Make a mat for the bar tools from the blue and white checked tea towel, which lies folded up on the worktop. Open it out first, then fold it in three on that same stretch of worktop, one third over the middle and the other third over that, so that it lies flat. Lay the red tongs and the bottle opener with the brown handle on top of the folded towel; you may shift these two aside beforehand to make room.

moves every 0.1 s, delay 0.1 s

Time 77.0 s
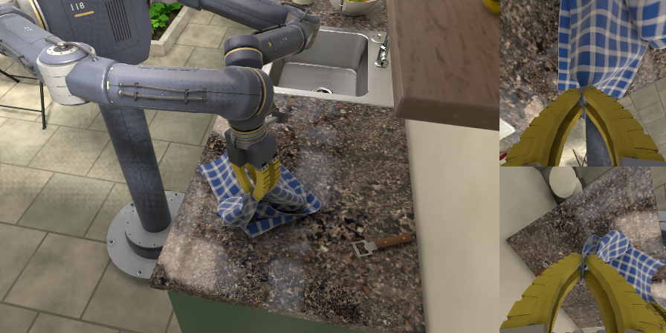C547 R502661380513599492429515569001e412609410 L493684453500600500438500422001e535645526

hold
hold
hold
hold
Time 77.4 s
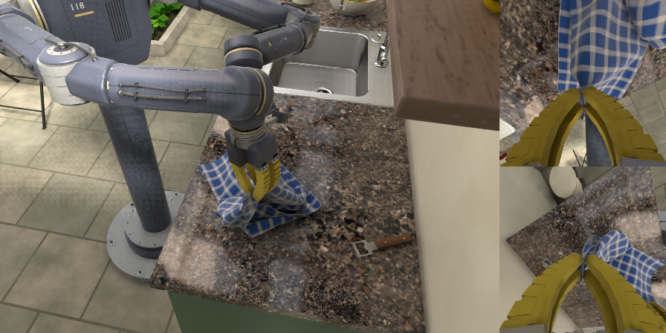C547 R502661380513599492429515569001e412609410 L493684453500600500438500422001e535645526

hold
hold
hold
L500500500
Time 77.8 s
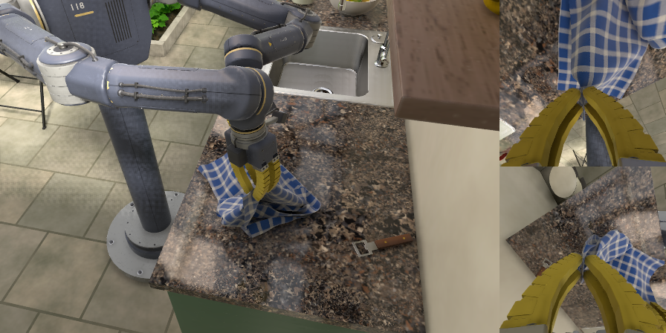C547 R502661380513599492429515569001e412609410 L493684453500600500438500422001e535645526

hold
hold
hold
hold
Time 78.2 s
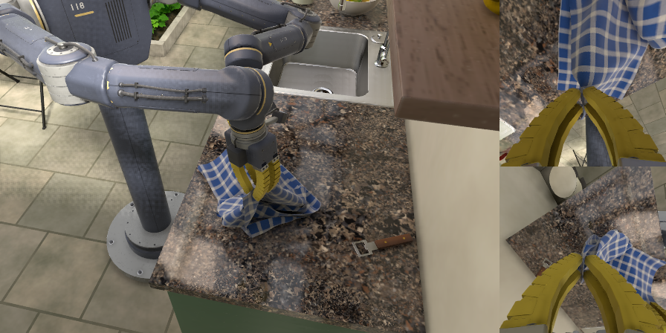C547 R502661380513599492429515569001e412609410 L493684453501600500438500422001e535645526

hold
hold
hold
hold
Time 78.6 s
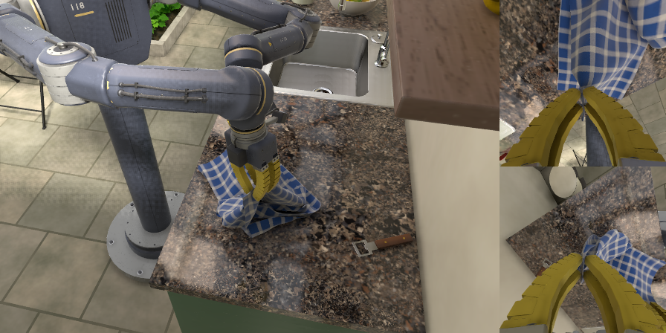C547 R502661380513599492429515569001e412609410 L493684453500600500438500422001e535645526

hold
L500500500500500501500
hold
hold
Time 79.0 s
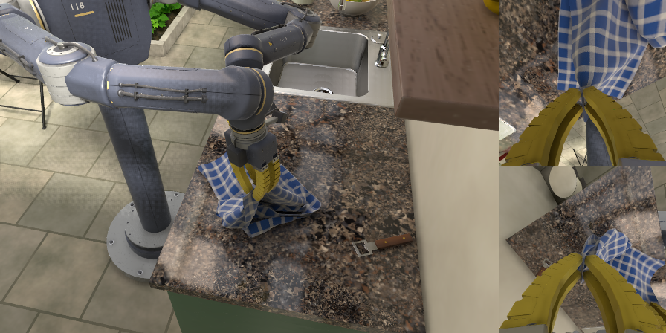C547 R502661380513599492429515569001e412609410 L493684453500600500437500422001e535645526

hold
hold
hold
hold
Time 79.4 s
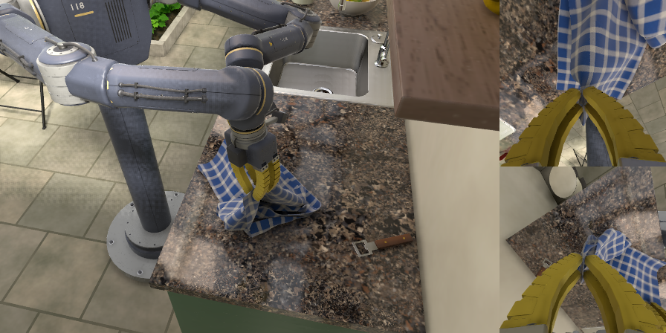C547 R502661380513599492429515569001e412609410 L493684453500600500437500422001e535645526

hold
hold
hold
hold
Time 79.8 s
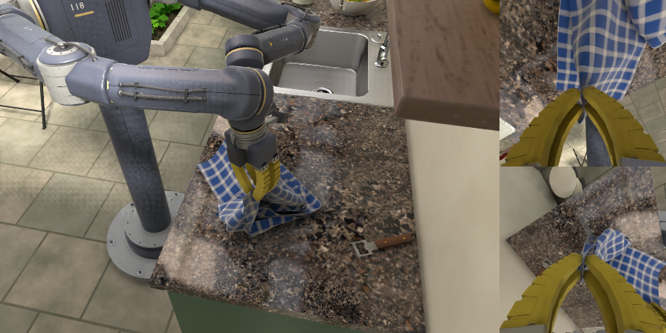C547 R502661380513599492429515569001e412609410 L493684453500600500437500422001e535646526

hold
hold
hold
hold
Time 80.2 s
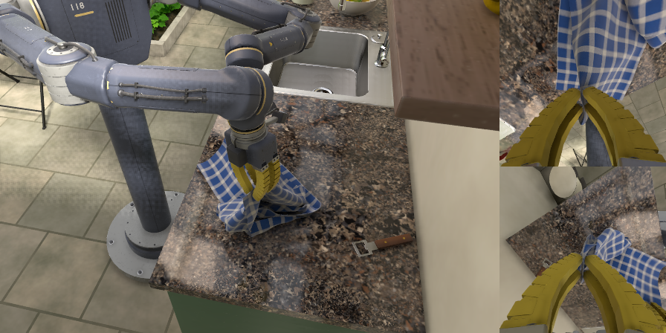C547 R502661380513599492429515569001e412609410 L493684453500600500437500422001e535645526

hold
hold
hold
hold
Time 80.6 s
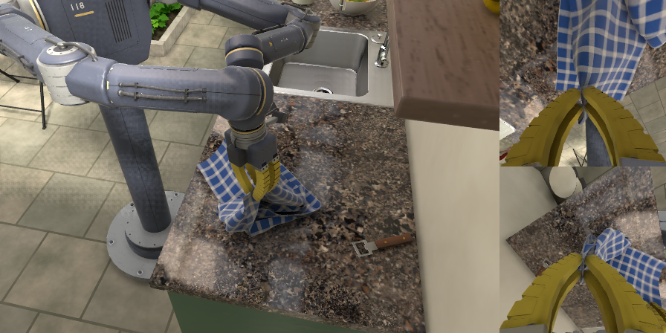C547 R502661380513599492429515569001e412609410 L493684453500600500437500422001e535645526

hold
hold
hold
hold
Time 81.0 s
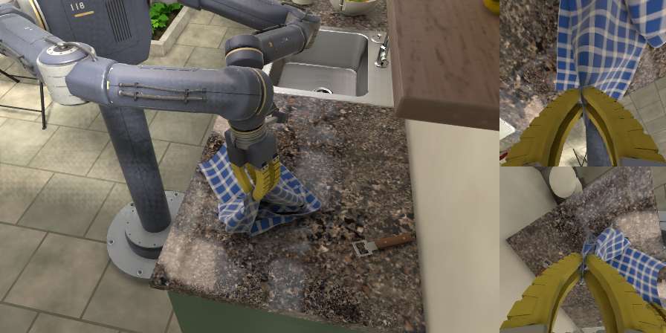C547 R502661380513599492429515569001e412609410 L493684453500600500437500422001e535646526

hold
hold
hold
hold
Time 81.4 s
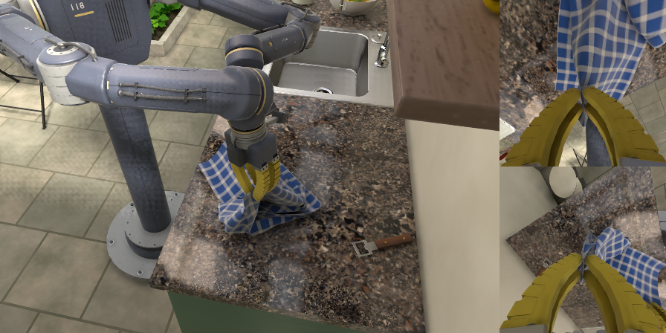C547 R502661380513599492429515569001e412609410 L493684453500600500437500422001e535645526

hold
hold
hold
hold
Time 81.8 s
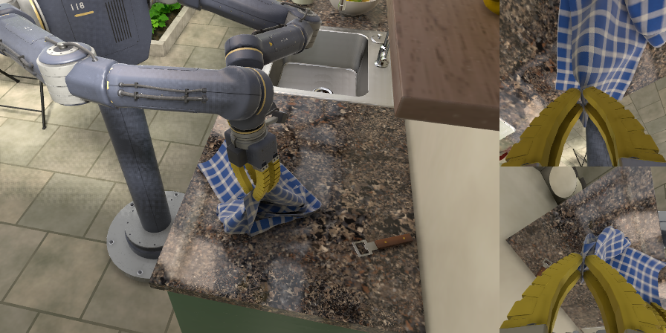C547 R502661380513599492429515569001e412609410 L493684453500600500437500422001e535645526

hold
hold
hold
hold
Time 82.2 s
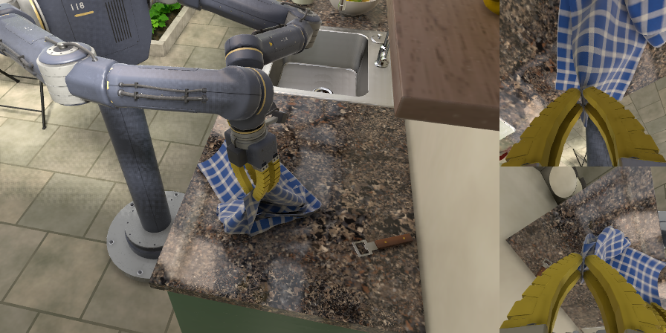C547 R502661380513599492429515569001e412609410 L493684453500600500437500422001e535645526

hold
L500500500
hold
hold
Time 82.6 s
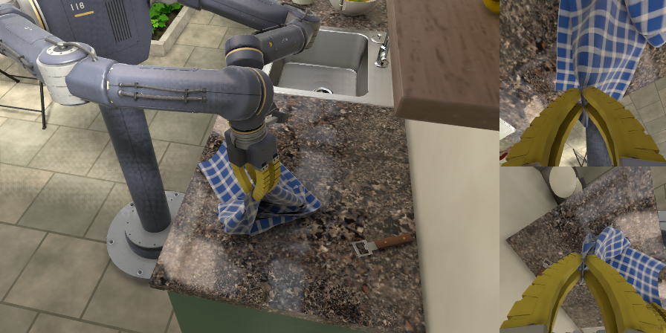C547 R502661380513599492429515569001e412609410 L493684453500600500437500422001e535646526

hold
hold
hold
hold
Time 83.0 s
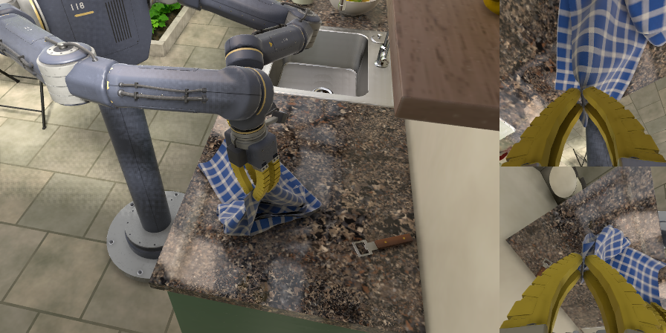C547 R502661380513599492429515569001e412609410 L493684453500600500437500422001e535646526

hold
hold
hold
hold
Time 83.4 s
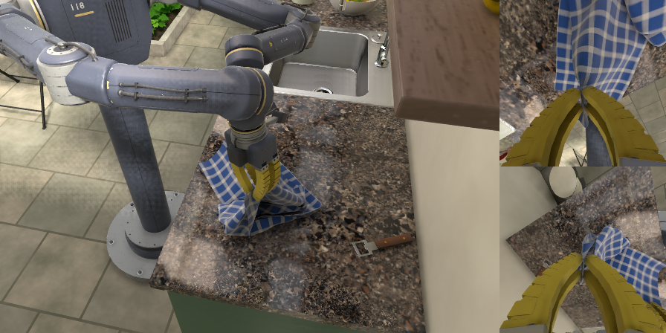C547 R502661380513599492429515569001e412609410 L493684453500600500438500422001e535646526

hold
R493493496500498501500 L504489508499506498500
R486486492500497501500 L507477516499513497500
R480479488500497501500 L510467523499518497500e509479518
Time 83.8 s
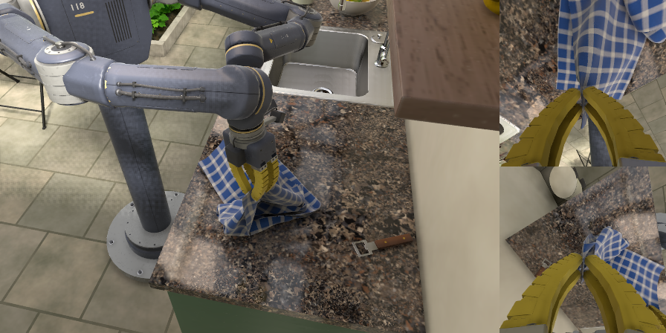C547 R500659379512599492428515568001e411608409 L495681456501600499433500426001e536644527

R478478486500496502500 L511464525500520497500
R477477486500495502500 L512462527500521496500e510466524
R476476487500495502500 L512461527500521496500e510458527
R476477486501496502500 L511461527501521496500e508457528
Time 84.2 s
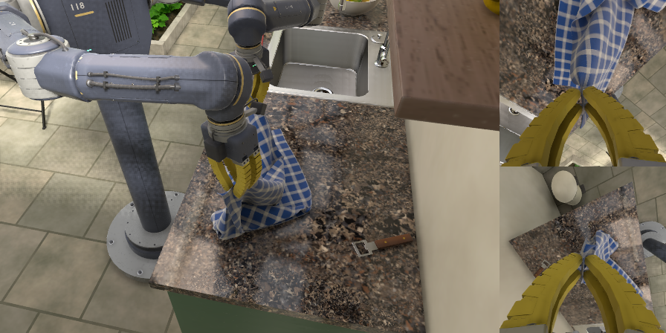C547 R491649373511599492423514563001e404602404 L499666467506600497414504449001e540633536

R475477486501496502500 L510460526501521496500e505457528
R473477487501495502500 L505459524501521495500e502456524
R469476487500495503500 L500458521501521494500e498452520
R465476488501496503500 L495462516501518493500e496455513
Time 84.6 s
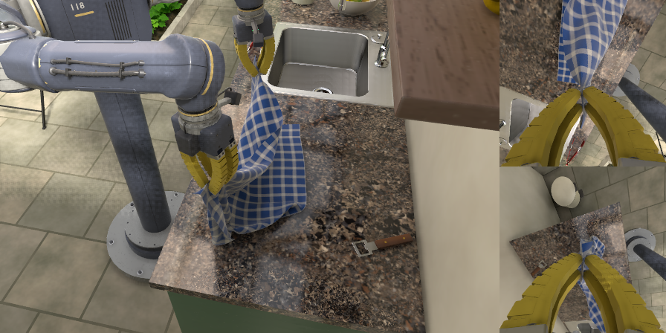C547 R481640368509599493420511558001e395595400 L502651476511599494404509474001e542615548

R463475489501496503500 L490467511501515494500e494460506
R461476489502495503500 L486470506501513494500e492462500
R459477490502495503500 L483470504501511494500e490460496
R457478491502496502500 L480471501501510493500e488459493
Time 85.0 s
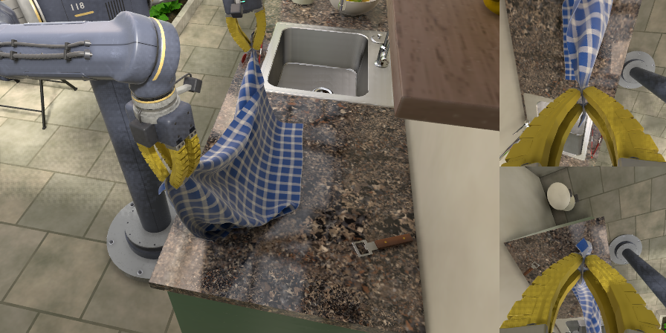C547 R463629362505600495415507552001e382587395 L497634482520598491402520500001e540597552

R457478492502497502500 L478472500500510493500e486461490
R457479492502497503500 L476474499500510494500e484461490
R457480493502496503500 L476476498501509494500e482462488
R456482493502496502500 L474477497501508495500e481464487
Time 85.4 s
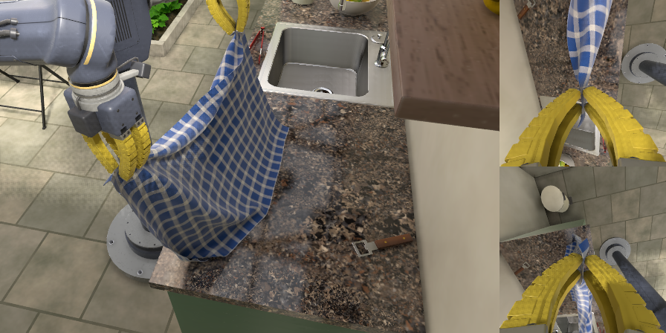C547 R445619359502600498412503547001e367580392 L488622482528595487406530514001e534580548

R456484493502497502500 L472479497501508495500e478463488
R458486494501498502500 L470482497501508495500e476464486
R458488495501498502500 L468484496501507495500e476469481
R458491494501498501500 L467487494501506496500
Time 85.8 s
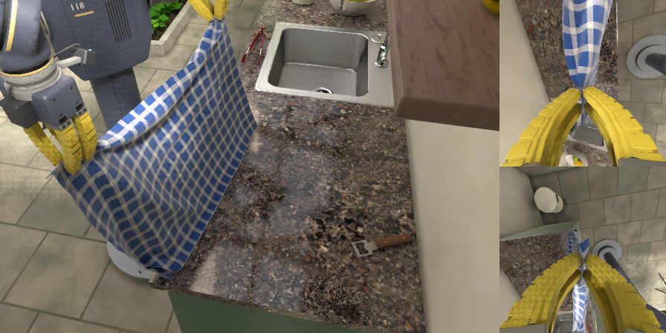C547 R426613356500600499410501544001e351575391 L475614480535593485411537525001e524564542

R458492495501498501500 L466490493501505497500
R458493495 L465492494501504498500
R459493495500498500500 L465494494501504498500
R463495496 L469494494501504498500e477485478
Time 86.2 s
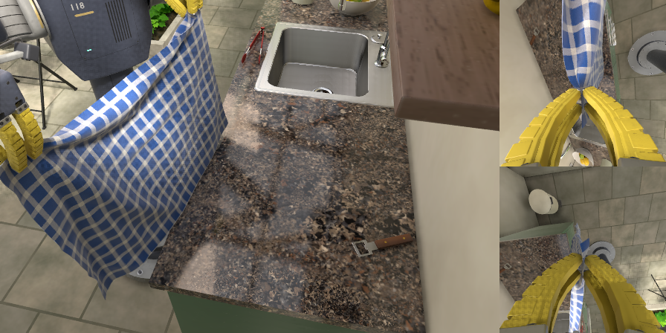C547 R408609353500600500409500541001e335573391 L460609478538591484415541532001e513552532

R470495497 L475496495501503499500
R484497498 L486498497
L495499500500501500500
hold
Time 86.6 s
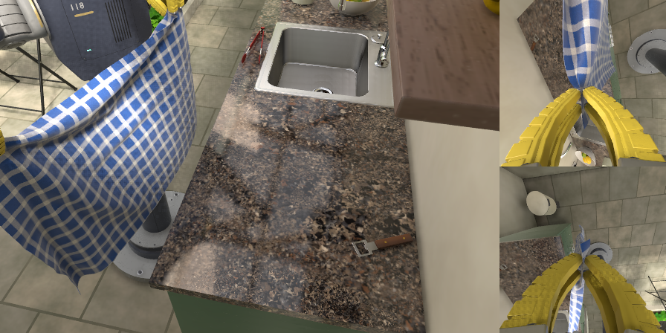C547 R397608352500600500408500540001e324572392 L451608476539590483417543535001e505546525

L501500500
hold
hold
hold
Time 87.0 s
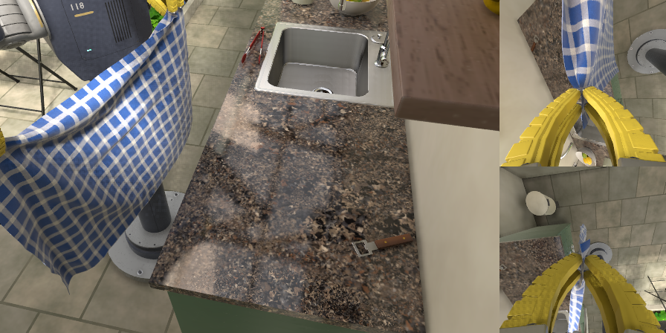C547 R397608352500600500408500540001e324572392 L451608476539590483417543536001e505547525

R508508506 L509508506502500503500
R516516513 L518517513503500506500
R523523518 L527523518504501509500
R525525520 L528525521504501510500e542541524
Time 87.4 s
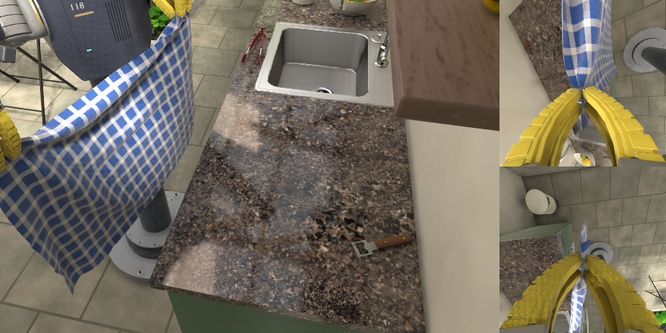C547 R402612356500600500408500540001e325574391 L457613479534593485415537537001e510551527

R526526521500501500500 L529526522504500509500e540544528
R528525522 L530526522504500509500
R528524523e518518492 L531525524504500508500
R529523523 L531523525504500507500
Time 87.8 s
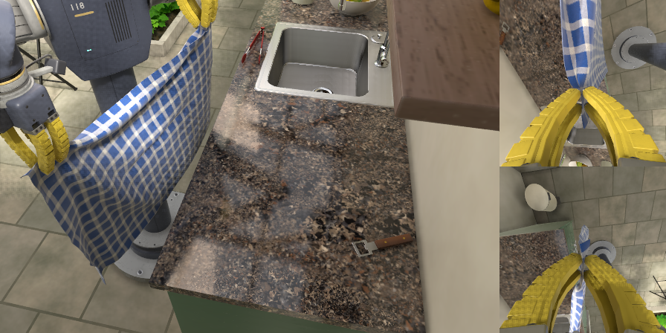C547 R413623365499600499409500541001e331580387 L469624489520598490411522540001e528570540

R530522523 L532521525504501506500
R531519525501501500500 L532519525503501505500
R532518526 L532518527502500504500
R532518525 L532517527502499503500
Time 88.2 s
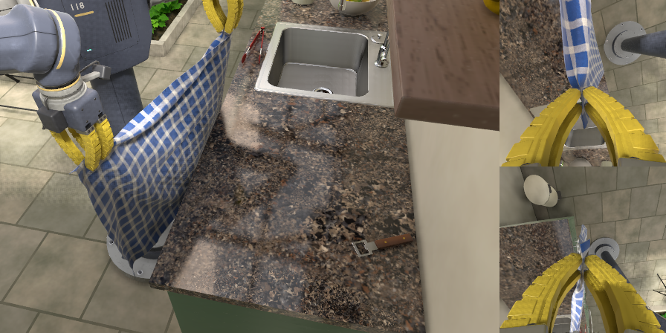C547 R427632376499600500409499542001e341586385 L483633500510599495410512541001e537586560

R532517525 L533517527502500503500e504534548
R531517525 L532517527502500503500
R532518525 L532518527502500502500
R532518525 L532518527502500502500
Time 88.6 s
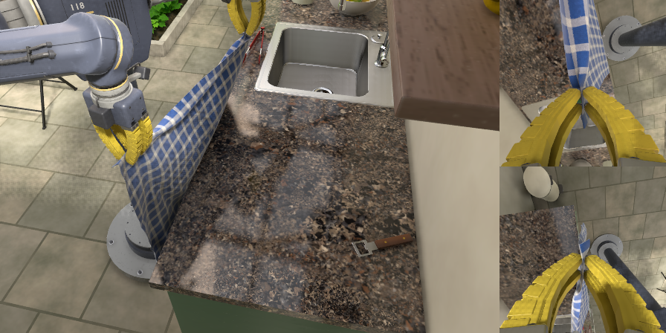C547 R440640387499600500409499542001e353590385 L497640512505600497409506541001e539601582

R531518524 L532518526
R531519524 L533519526501500501500
R532521522e532517505 L533520524501500501500
R533522519e533519506 L534522521501500501500
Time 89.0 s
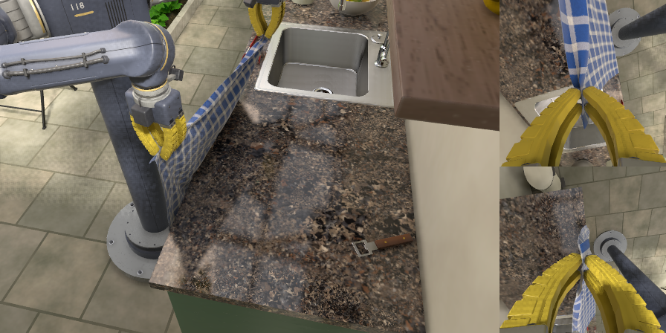C547 R454648398499600500409499542001e367595387 L511649523502600499409502542001e535612601

R534525512 L534524514501500501500
R534527505 L534527506
R533530496 L534529497
R532531490 L533530491
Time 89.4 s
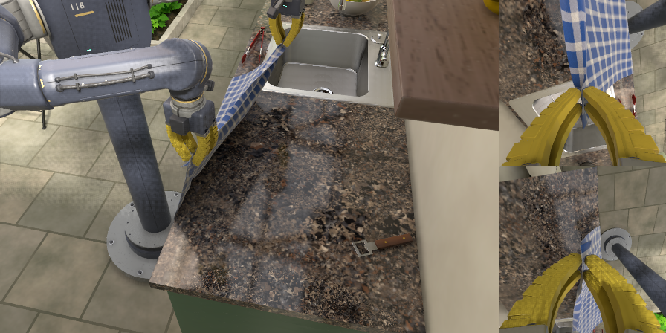C547 R467658402499600500409499542001e382603391 L524658529499600500409499542001e530619612

R531530486 L531530486
R530530484 L530530484
R530530483499499499500 L530530483
R530530482498499498500 L531529483
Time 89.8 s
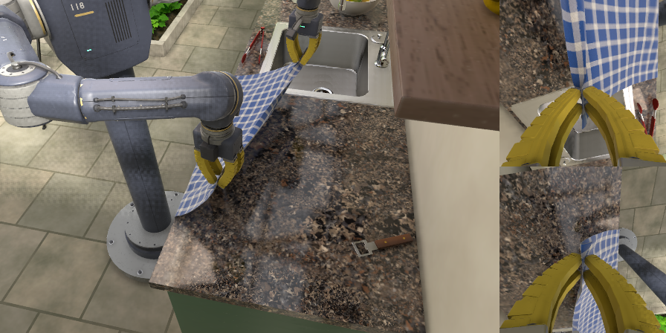C547 R482673397499600501409498542001e395611396 L539673523499600501409499542001e531621609

R530529482497500496500 L531529483
R530528482496500494500 L531528482
R530525482495500492500 L530526483
R530523482494500491500 L529524483
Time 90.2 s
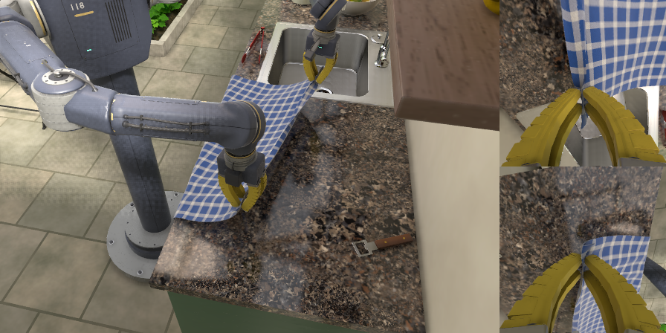C547 R495685390504600498409505541001e407620404 L553685517499600501409499542001e535624602

R530521482492500489500 L529522483
R530520482492500488500 L530522483
R530519481491500487500 L530521483e507505476
R530518481490500486500 L530520482
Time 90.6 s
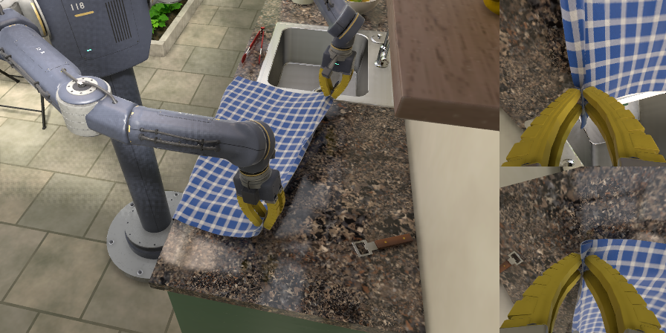C547 R508694383519597489411522540001e413629410 L565695510499600500409499542001e538627593

R530517482490500485500 L529518483
R529515483490501484500 L527517484
R527512484490500484500 L526514485
R525510484489500483500 L524512485
